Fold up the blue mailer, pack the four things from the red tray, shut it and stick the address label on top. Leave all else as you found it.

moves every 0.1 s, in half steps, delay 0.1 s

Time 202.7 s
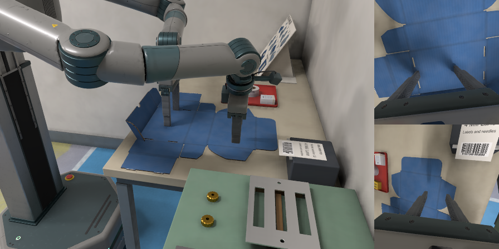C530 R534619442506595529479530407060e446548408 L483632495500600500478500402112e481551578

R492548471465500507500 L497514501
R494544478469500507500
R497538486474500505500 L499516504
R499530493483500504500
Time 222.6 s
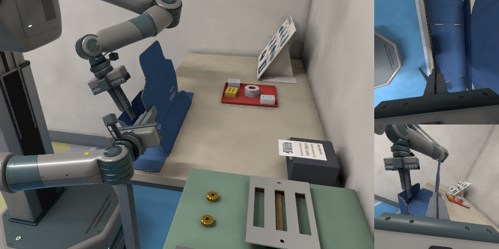C530 R474602452521499598596480479002e375602389 L450626481542590491588457482003e479548546

R542488498508498538500
R542490498508498538500
R542492498508498538500
R543494496508498538500
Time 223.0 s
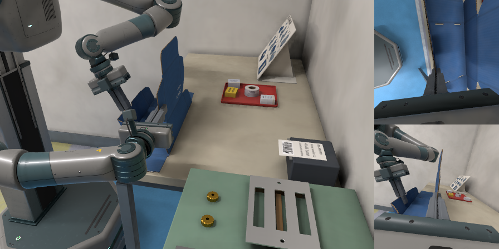C530 R482600451521500598598502479002e383598388 L450626480542590491588457482003e479548546

R542496493508498538500
R543498494508498538500
R543502494507500535500
R543506494507500535500
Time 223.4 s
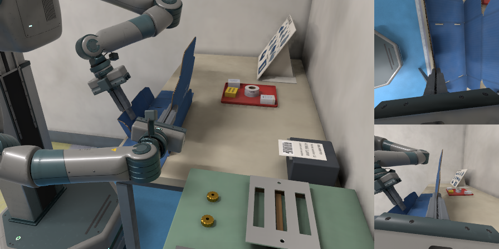C530 R490600449521500598595523480002e392595389 L450626480542590491588457482003e479548546

R542508493507500535540
R529506497505500526540
R515502500503500514534
hold
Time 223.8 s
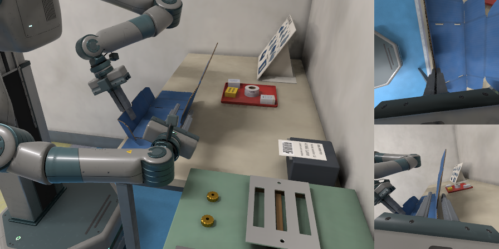C530 R496601448521500598590540481042e398593390 L450626480542590491588457481003e479548546

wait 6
R499498502
hold
R499498502
hold
